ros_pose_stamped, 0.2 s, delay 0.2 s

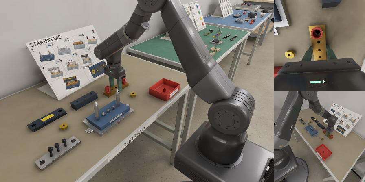R 626 4 15, -1 0 -100, 100 6 -1, 46. Base. Camera -36 546 544, 57 -61 -54, -73 -68 0
pose: {position: {x: 0.6256, y: 0.0040, z: 0.0147}, orientation: {x: -0.684, y: -0.729, z: 0.003, w: 0.003}}
gripper: {position: 0.0457}
base: {forward: 0.0000, left: 0.0000, turn_left: 0.000}

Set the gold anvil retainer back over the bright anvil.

pose: {position: {x: 0.6258, y: 0.0036, z: 0.0232}, orientation: {x: -0.683, y: -0.730, z: 0.003, w: 0.003}}
gripper: {position: 0.0338}
base: {forward: -0.0001, left: 0.0001, turn_left: 0.000}
